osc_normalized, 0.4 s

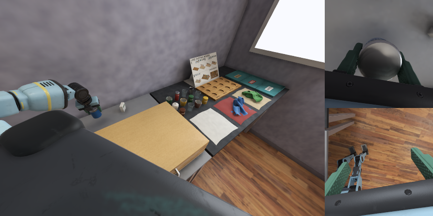R 410 -434 1237, 0 0 -100, 0 -100 0, 110. L 355 670 934, 20 22 -96, 75 -66 0, 58. Base. Head 26 43. Camera 86 36 1448, 66 32 -68, 43 -90 0

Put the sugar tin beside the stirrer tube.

[0.000, 0.000, 0.000, 0.000, 0.000, 0.000, -1.00, -0.543, 0.022, 0.122, -0.005, -0.009, 0.197, 0.12, 0.000, 0.000, 0.000, 0.000, 0.000]
